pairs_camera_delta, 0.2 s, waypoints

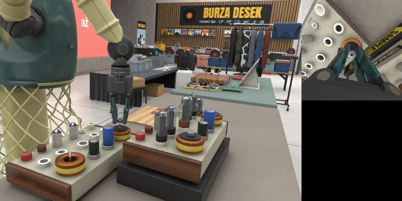R -105 56 820, -4 97 24, 100 3 5, 21. Base. Camera 409, 4 -97 -25

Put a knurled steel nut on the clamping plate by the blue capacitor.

position x=-1 y=+1 z=+1 grip=-21 | base forward=+0 left=+0 turn_left=+0.0
